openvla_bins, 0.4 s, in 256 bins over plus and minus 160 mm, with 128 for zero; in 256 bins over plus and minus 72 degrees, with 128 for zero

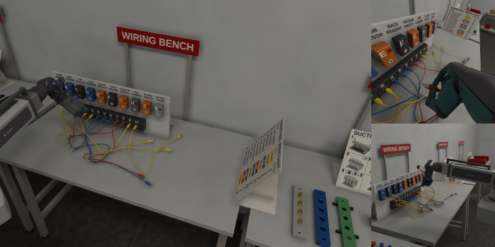R -563 -59 1478, -16 48 86, 95 32 0, 0, tips 18 36 104, 19 58 104, 7 33 70, -8 28 64, -17 31 57. Base. Camera 1047, 6 -81 -58

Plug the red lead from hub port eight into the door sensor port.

156 118 180 120 144 122 0 128 128 128 128 128 128 128 128 128 128 128 128 128 128 128 128 128 128
